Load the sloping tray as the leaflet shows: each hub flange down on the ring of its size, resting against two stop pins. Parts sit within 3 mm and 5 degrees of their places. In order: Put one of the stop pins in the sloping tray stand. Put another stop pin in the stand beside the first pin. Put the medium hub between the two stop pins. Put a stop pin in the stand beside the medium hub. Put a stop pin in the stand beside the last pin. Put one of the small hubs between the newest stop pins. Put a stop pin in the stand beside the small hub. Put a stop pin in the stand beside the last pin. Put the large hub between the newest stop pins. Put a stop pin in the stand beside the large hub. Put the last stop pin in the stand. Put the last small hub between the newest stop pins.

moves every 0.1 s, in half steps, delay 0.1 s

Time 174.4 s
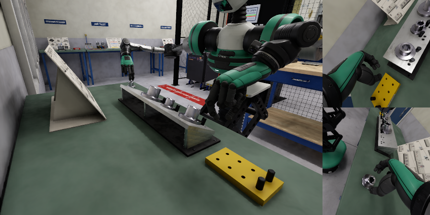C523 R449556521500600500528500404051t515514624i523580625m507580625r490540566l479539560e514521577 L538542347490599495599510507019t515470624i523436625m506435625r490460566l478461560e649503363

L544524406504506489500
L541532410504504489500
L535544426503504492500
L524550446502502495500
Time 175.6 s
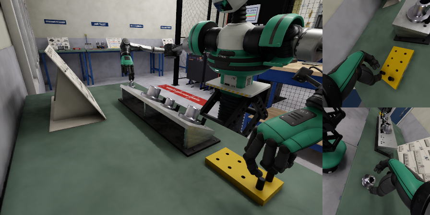C523 R449556521500600500528500404051t515514624i523580625m507580625r490540566l479539560e514521577 L551557320500600500600500502019t515470624i523436625m506435625r490460566l478461560e646508362

L501540502
L500542500
L500534500
L500518500
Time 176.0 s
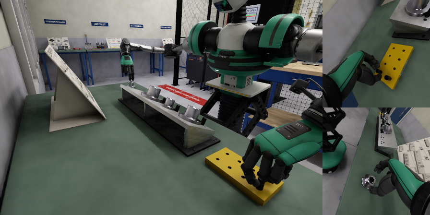C523 R449556521500600500528500404051t515514624i523580625m507580625r490540566l479539560e514521577 L551565320500600500600500502019t515470624i523436625m506435625r490460566l478461560e645509362

hold
hold
Lt500498500i500502500m500503500
Lt500495500i500504500m500505500
Li500504500m500505500
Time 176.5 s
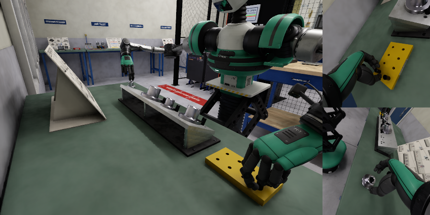C523 R449556521500600500528500404051t515514624i523580625m507580625r490540566l479539560e514521577 L551566320500600500600500502016t515469624i523438625m506438626r490460566l478461560e645509362

Lt500496500i500505500m500505500
Lt500496500i500505500m500505500
Lt500496500i500505500m500503500
Lt500501500i500505500m500500499
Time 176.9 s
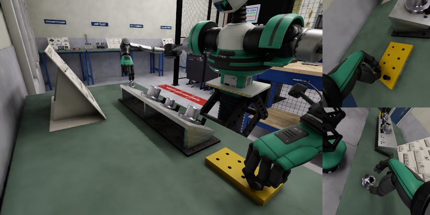C523 R449556521500600500528500404051t515514624i523580625m507580625r490540566l479539560e514521577 L551565320500600500600500502008t515465625i524443626m506442626r490460566l478461560e645509362

Lt500497499i500501499m500503498
Lt501493498i499502499m500505498r500499498l501500498
Li499500499m500504499r500500497
Li500501499l501500497
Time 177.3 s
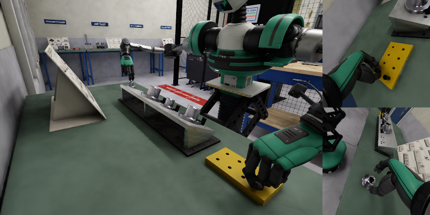C523 R449556521500600500528500404051t515514624i523580625m507580625r490540566l479539560e514521577 L551566320500600500600500502007t515465624i524444625m506443625r490460565l479461559e645509362

Lt500495498i500502499r500500497
Lr500500497l500500498
Ll500500498
hold
Lt500494499r500499499l500499498
Lr500499499
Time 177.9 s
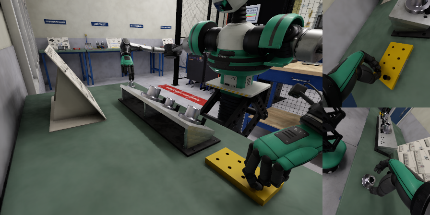C523 R449556521500600500528500404051t515514624i523580625m507580625r490540566l479539560e514521577 L551566320500600500600500502007t515465624i524444625m506443626r490460561l479460555e645509362

Lr500499499
L500496500r500499499
L500476500i499503499m500504498r500499499
L500454504t500494498
L497442523r500499499
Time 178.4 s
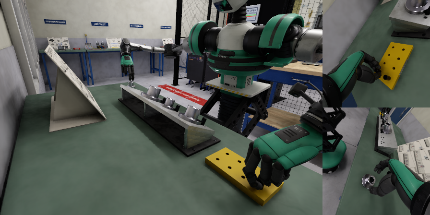C523 R449556521500600500528500404051t515514624i523580625m507580625r490540566l479539560e514521577 L551563320500600500600500502006t515465625i524444625m506443626r490458559l478459554e646508362

L492444547498502501500t500493498l500500499
L489450573497502503500
L486456592497504503500
L484460603496504506500
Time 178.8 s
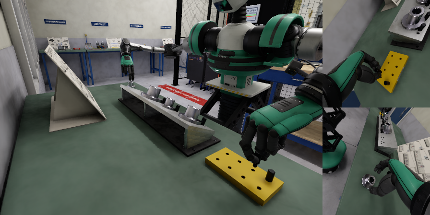C523 R449556521500600500528500404051t515514624i523580625m507580625r490540566l479539560e514521577 L549553329499600499600501502006t515465624i524444625m506443625r490458559l478459553e649504363

L483464606494504507500r500500499
L481468605494504507500l500499500
L476470605496506506500
L472472604497506508500
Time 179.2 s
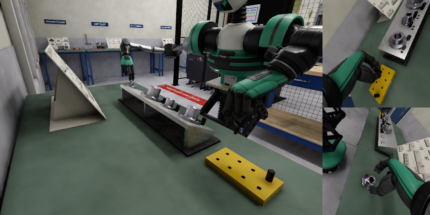C523 R449556521500600500528500404051t515514624i523580625m507580625r490540566l479539560e514521577 L545545353494600494600506498006t515465624i524444625m506443625r490458558l478459553e655498366

L467476604495506509500
L462478602494506507500
L458480602494506507500e453534477
L453480602495504509500
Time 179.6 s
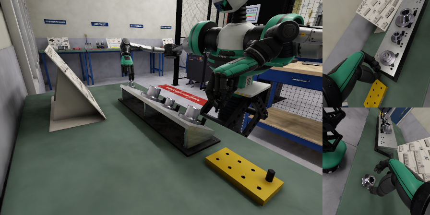C523 R449556521500600500528500404051t515514624i523580625m507580625r490540566l479539560e514521577 L538540374489599491599511494006t515465624i524444625m506443625r490458558l478459553e649503363

L451482601495504509500
L451486601494506507500
L449488597494506507500
L446488596494506507500
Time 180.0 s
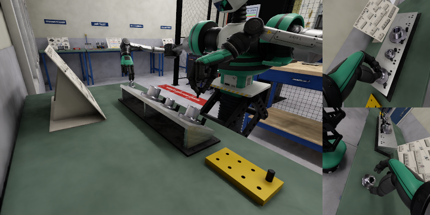C523 R449556521500600500528500404051t515514624i523580625m507580625r490540566l479539560e514521577 L529537392484598488598515491006t515465624i524444625m506443625r490458558l478459553e636511359

L444488597494504507500
L444488597492504508500e370530514
L445488599492504508500e373518524
L445488599493506510500
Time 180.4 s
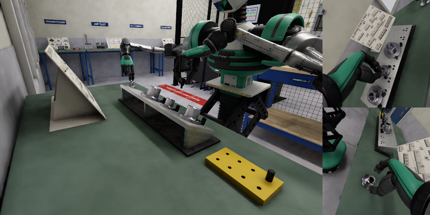C523 R449556521500600500528500404051t515514624i523580625m507580625r490540566l479539560e514521577 L517535412478596484597519487006t515465624i524444625m506443625r490458558l478459553e610520360

L444490597495506509500
L445492594494506507500
L443496593494504507500
L440504592493504510500e407496561
